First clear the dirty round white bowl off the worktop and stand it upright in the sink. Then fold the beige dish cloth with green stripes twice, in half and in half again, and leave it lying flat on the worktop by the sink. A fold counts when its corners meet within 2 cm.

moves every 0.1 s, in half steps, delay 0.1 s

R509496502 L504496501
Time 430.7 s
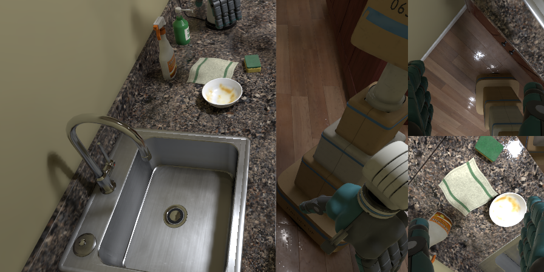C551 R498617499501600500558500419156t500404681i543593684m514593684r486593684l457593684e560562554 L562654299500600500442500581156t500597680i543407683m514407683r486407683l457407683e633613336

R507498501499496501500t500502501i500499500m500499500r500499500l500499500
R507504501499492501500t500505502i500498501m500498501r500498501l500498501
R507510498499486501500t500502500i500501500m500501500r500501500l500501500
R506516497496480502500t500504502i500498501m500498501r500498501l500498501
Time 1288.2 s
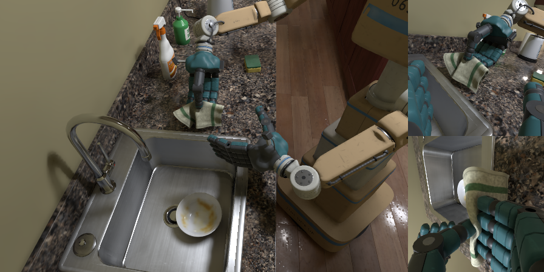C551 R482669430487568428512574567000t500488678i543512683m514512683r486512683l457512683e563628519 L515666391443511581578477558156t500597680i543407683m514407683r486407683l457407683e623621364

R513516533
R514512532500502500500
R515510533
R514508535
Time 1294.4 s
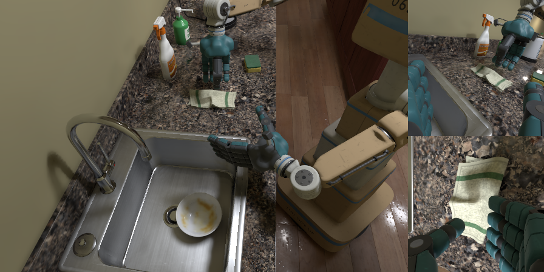C551 R498673466495597475493524597039t500467681i543531684m514531684r486531684l457531684e566621534 L515666391443511581578477558156t500597680i543407683m514407683r486407683l457407683e623621364

R501494496507464504500t500493500i500506500m500506500r500506500l500506500
R501496496507466504500t500498500i500501500m500501500r500501500l500501500
R500496494506466505500t500494500i500506500m500506500r500506500l500506500
R501496496506466505500t500499500i500501500m500501500r500501500l500501500
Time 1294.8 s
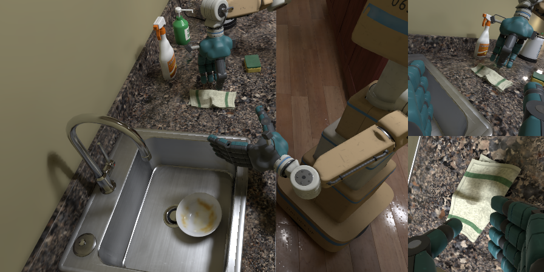C551 R497673465498598480468518593047t500462681i543535684m514535684r486535684l457535684e563622529 L515666391443511581578477558156t500597680i543407683m514407683r486407683l457407683e623621364

R498494496507466504500t500493500i500506500m500506500r500506500l500506500
R498494496507466504500t500498500i500501500m500501500r500501500l500501500
R497494494506466505500t500493499i500506499m500506499r500506499l500506499
R498496493506464505500t500498500i500501500m500501500r500501500l500501500
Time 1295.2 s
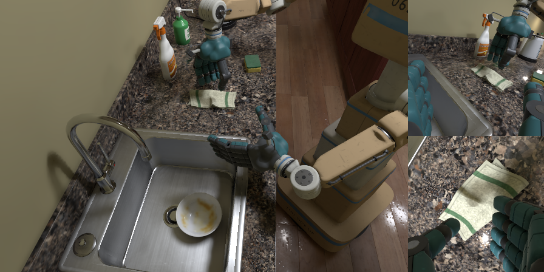C551 R496673464499599485441512580055t500458681i543539684m514539684r486539684l457539684e561624524 L515666391443511581578477558156t500597680i543407683m514407683r486407683l457407683e623621364

R495496493507466504500t500493500i500506500m500506500r500506500l500506500
R494496492507466504500t500498500i500502500m500502500r500502500l500502500
R495496490507466507500t500493500i500507500m500507500r500507500l500507500
R497496492507466507500t500498500i500502500m500502500r500502500l500502500
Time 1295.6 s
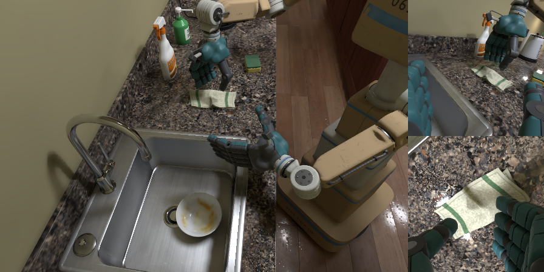C551 R495673462500599489424507564063t500454681i543543684m514543684r486543684l457543684e560625519 L515666391443511581578477558156t500597680i543407683m514407683r486407683l457407683e623621364

R494494492506466505500t500493500i500506500m500506500r500506500l500506500
R494494492507466504500t500489500i500510500m500510500r500510500l500510500
R494494492507470504500
R494496492504474504500t500498500i500501500m500501500r500501500l500501500
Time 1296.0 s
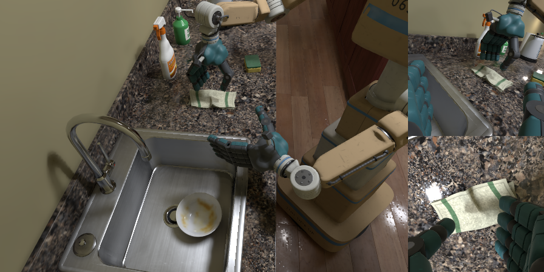C551 R493673461498600494408500540079t500447681i543551684m514551684r486551684l457551684e558627513 L515666391443511581578477558156t500597680i543407683m514407683r486407683l457407683e623621364

R497496494504480504500t500496500i500502500m500502500r500502500l500502500
R498494496503486503500t500496500i500502500m500502500r500502500l500502500
hold
hold
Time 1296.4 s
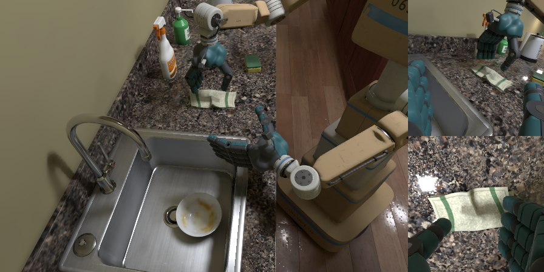C551 R492672459497600496404498527085t500443681i543554684m514554684r486554684l457554684e558627511 L515666391443511581578477558156t500597680i543407683m514407683r486407683l457407683e623621364

hold
Ri500501500m500501500r500501500l500501500
hold
R504500496501502501500t500503500i500499500m500499500r500499500l500499500
R507502493504506501500t500501500i500498500m500498500r500498500l500498500
R509506490506512500500i500500499m500500499r500500499l500500499
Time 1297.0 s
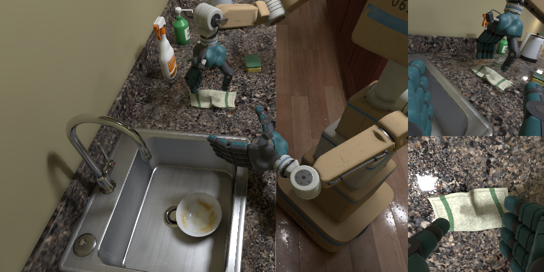C551 R492673459497600497404497527089t500441681i543556684m514556684r486556684l457556684e558627510 L515666391443511581578477558156t500597680i543407683m514407683r486407683l457407683e623621364

R511508488508516500500t500504500i500498500m500498500r500498500l500498500
R514512488510518501500i500496500m500496500r500496500l500496500
R514514488510520501500t500507499i500492500m500492500r500492500l500492500
R514516488511520500500t500510500i500489500m500489500r500489500l500489500
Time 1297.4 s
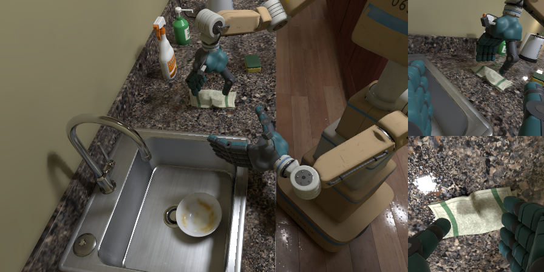C551 R493676457497600504408495539083t500444681i543553684m514553684r486553684l457553684e560631503 L515666391443511581578477558156t500597680i543407683m514407683r486407683l457407683e623621364

R511516488513522501500t500503500i500499500m500499500r500499500l500499500
R510518493513522501500t500501500i500499500m500499500r500499500l500499500
R507518495510520501500t500505500i500495500m500495500r500495500l500495500
R506518497507512501500i500495500m500495500r500495500l500495500
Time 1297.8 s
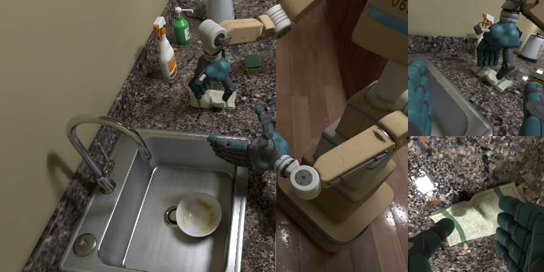C551 R495681455498599513416492553073t500449681i543547684m514547684r486547684l457547684e561634495 L515666391443511581578477558156t500597680i543407683m514407683r486407683l457407683e623621364

R504518498i500495500m500495500r500495500l500495500
R504518501t500505500i500495500m500495500r500495500l500495500
R504516501t500505500i500495500m500495500r500495500l500495500
R503510500t500505500
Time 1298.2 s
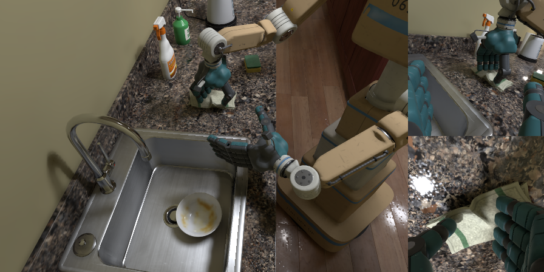C551 R495686455499599515418490556061t500454681i543541684m514541684r486541684l457541684e563635493 L515666391443511581578477558156t500597680i543407683m514407683r486407683l457407683e623621364

R501506499i500499500m500499500r500499500l500499500
Rt500507498i500497499m500497499r500497499l500497499
Rt500510498i500496499m500496499r500496499l500496499
R501500501501502501500t500508498
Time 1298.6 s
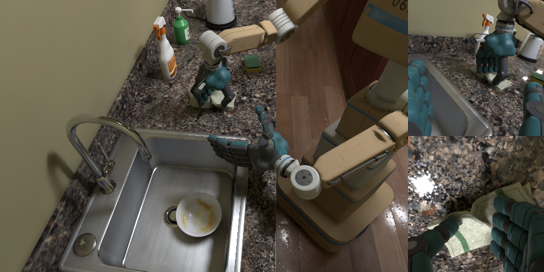C551 R495687454499599515418491556055t500457680i543538684m514538684r486538684l457538684e563635493 L515666391443511581578477558156t500597680i543407683m514407683r486407683l457407683e623621364

Rt500504500
Ri500498500m500498500r500498500l500498500
R504498501t500499501
hold
R503500500
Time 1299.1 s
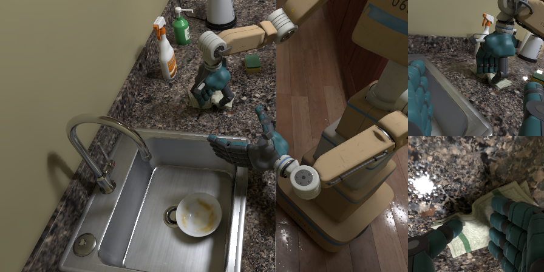C551 R495687454499599516418490557045t500464679i543534683m514534683r486534683l457534683e563635493 L515666391443511581578477558156t500597680i543407683m514407683r486407683l457407683e623621364

R503502500500500500500
R503502500499500499500
R501500499
R501500499499500499500
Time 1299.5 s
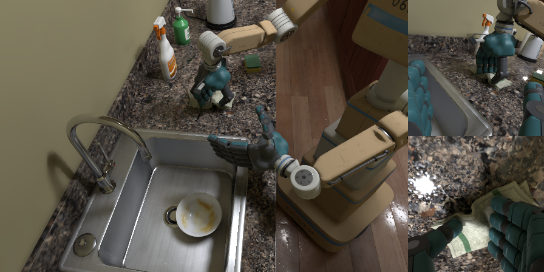C551 R495687454500599515418491557045t500464679i543534683m514534683r486534683l457534683e562635493 L515666391443511581578477558156t500597680i543407683m514407683r486407683l457407683e623621364

R501500501t500496501i500503501m500503501r500503501l500503501
R500500503t500495501i500504501m500504501r500504501l500504501
R499500504500502500500
R499500504t500493501i500506500m500505500r500505500l500505500
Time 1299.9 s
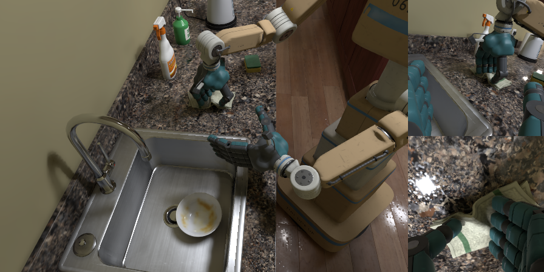C551 R494687454501599514418493557049t500462680i543536684m514536684r486536684l457536684e561634493 L515666391443511581578477558156t500597680i543407683m514407683r486407683l457407683e623621364

Ri500504500m500502500r500502500l500502500
R499500504500500500500t500491501i500508500m500505500r500505500l500505500
R499500504i500505500m500502500r500502500l500502500
R500500506500502500500t500489501i500509500m500505500r500505500l500505500
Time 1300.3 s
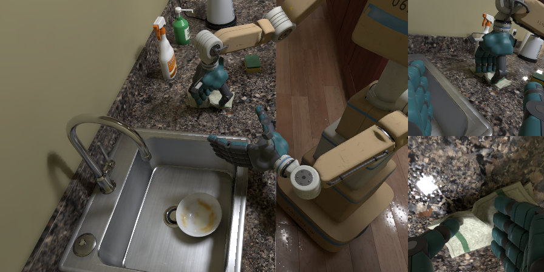C551 R493687455501599514418493557058t500457680i543541684m514541684r486541684l457541684e561633493 L515666391443511581578477558156t500597680i543407683m514407683r486407683l457407683e623621364

R500502506i500507500m500502500r500502500l500502500
R502502504500502500500t500489500i500510500m500504500r500504500l500504500
R503500503
R503500503t500490500i500510500m500503500r500503500l500503500
